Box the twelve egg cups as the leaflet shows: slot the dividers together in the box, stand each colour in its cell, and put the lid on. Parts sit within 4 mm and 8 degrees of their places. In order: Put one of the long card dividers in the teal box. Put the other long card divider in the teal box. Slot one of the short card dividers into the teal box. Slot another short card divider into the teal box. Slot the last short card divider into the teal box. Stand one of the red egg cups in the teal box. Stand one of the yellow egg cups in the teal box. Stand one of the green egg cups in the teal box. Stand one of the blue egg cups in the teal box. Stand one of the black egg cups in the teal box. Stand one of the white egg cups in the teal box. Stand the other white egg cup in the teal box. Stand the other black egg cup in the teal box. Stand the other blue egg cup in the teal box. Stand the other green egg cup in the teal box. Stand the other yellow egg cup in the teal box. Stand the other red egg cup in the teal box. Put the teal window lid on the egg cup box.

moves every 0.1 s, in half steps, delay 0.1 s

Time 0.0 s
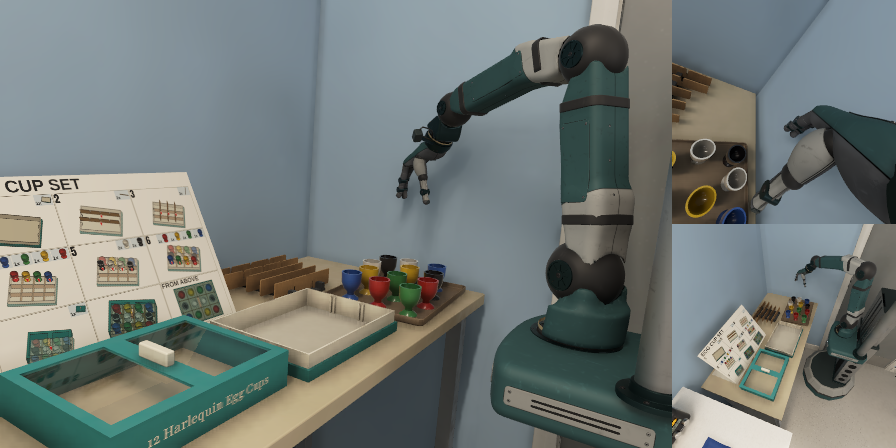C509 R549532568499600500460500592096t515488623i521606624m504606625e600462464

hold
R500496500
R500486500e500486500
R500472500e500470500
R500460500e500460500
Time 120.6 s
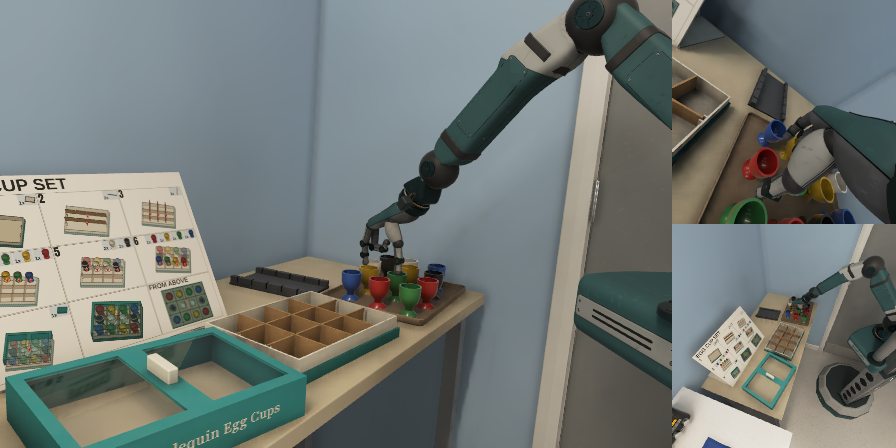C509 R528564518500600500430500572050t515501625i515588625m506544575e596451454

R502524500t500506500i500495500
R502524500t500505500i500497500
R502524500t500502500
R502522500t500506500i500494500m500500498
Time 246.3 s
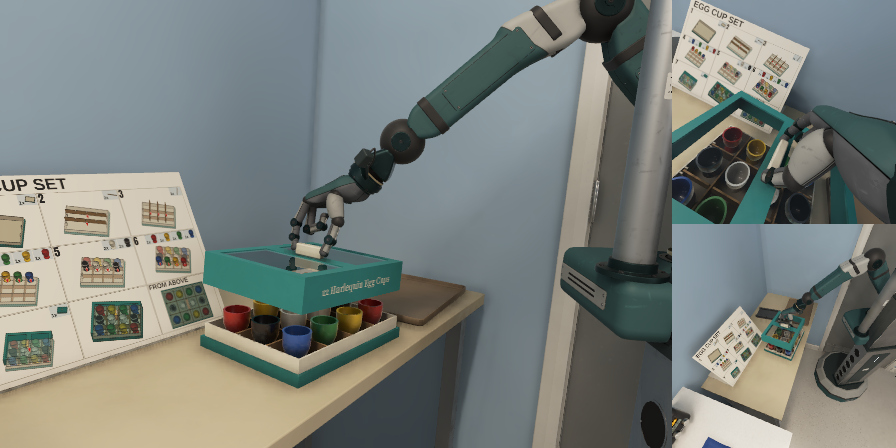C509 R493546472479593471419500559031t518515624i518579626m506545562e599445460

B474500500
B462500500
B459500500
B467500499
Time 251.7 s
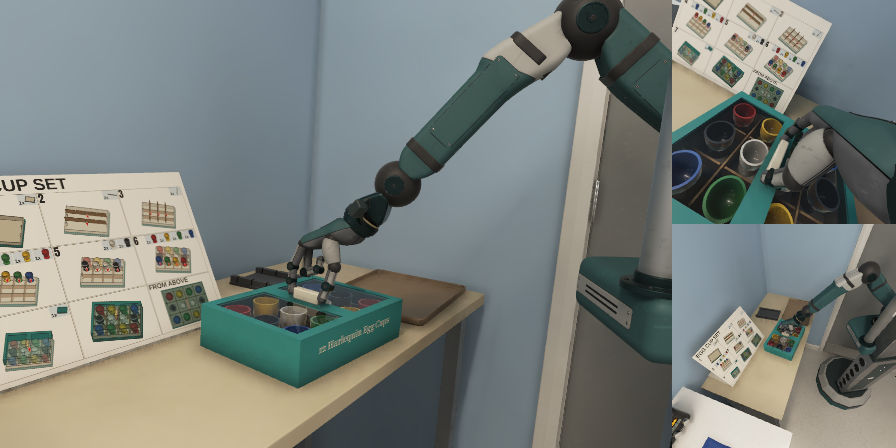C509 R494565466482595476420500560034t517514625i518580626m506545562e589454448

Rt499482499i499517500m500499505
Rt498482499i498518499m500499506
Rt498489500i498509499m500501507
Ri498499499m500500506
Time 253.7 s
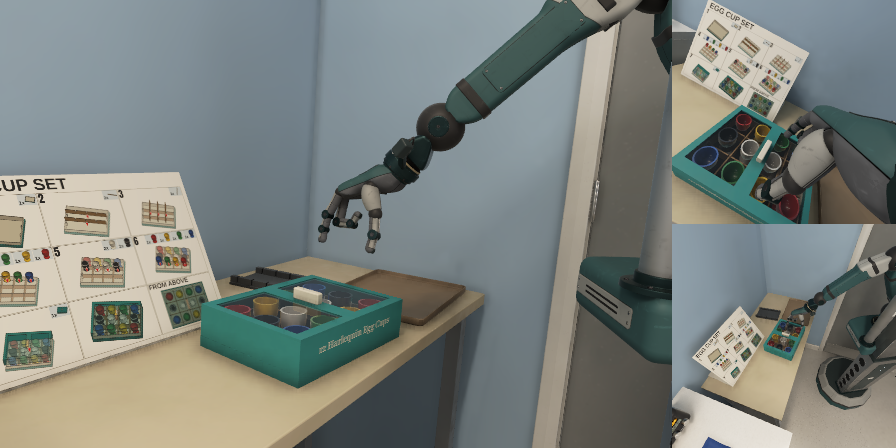C509 R508541463482595476420500560056t515498624i515595625m506543574e610437442

hold
hold
hold
hold
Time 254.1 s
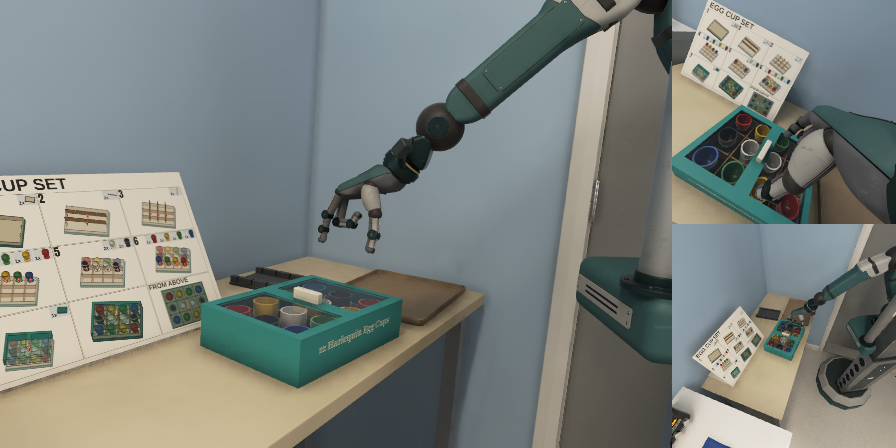C509 R508541463482596476420500560056t515498624i515595625m506543574e610437442

hold
hold
hold
hold
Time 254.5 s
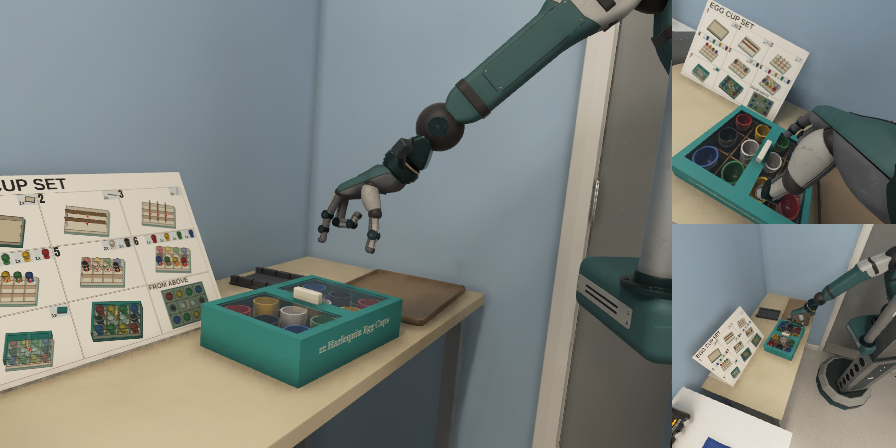C509 R508541463482596476420500560056t515498624i515595625m506543574e610437442

done
